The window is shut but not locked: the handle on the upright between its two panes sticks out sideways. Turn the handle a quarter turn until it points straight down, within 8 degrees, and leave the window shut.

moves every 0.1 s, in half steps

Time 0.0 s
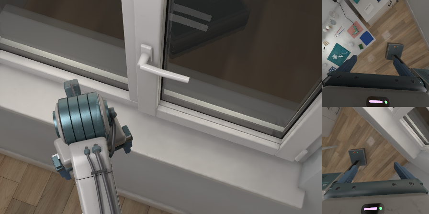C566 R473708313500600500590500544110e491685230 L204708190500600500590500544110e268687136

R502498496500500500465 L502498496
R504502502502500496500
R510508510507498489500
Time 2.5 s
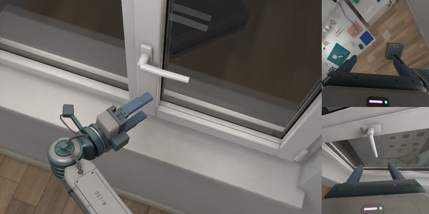C566 R496734355574520564517402511075e508708248 L204708190500600500590500544110e268687136

R560516567518494474500
R564512567515496481500
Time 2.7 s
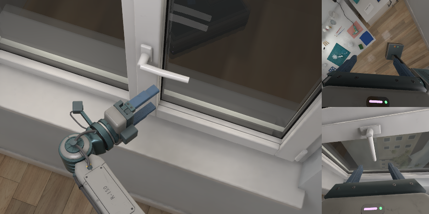C566 R501737362574507567506400504075e510714251 L204708191500600500590500544110e268687136

R563506562510498487500
R559500553
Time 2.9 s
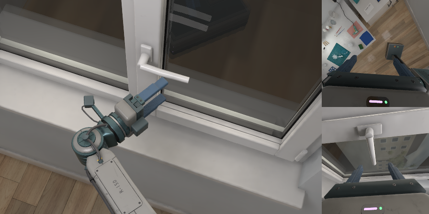C566 R506738367574502567502400501075e511718254 L204708191500600500590500544110e268687136

R550496545
R543496535
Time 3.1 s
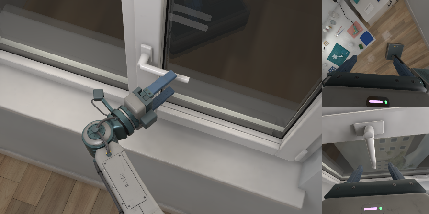C566 R512738373574500567500400500075e510719256 L204708191500600500590500544110e268687136

R534494527
R526496520
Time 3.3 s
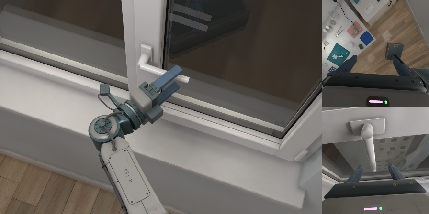C566 R515738376574500567500400500075e510719257 L204708191500600500590500544110e268687136

R518496514
hold
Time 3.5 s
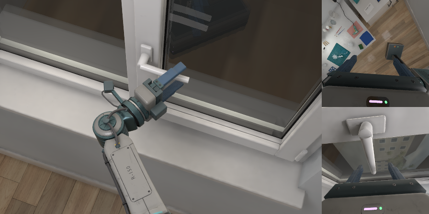C566 R516738377574500568500400500075e509719258 L204708190500600500590500544110e268687135

hold
hold
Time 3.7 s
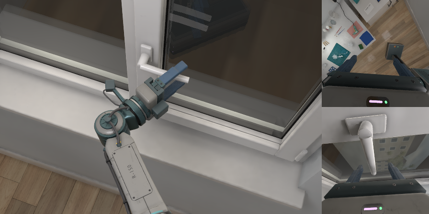C566 R517738378574500568500400500075e509719258 L204708191500600500590500544110e268687136

R501496494
hold
R500498497500500500460
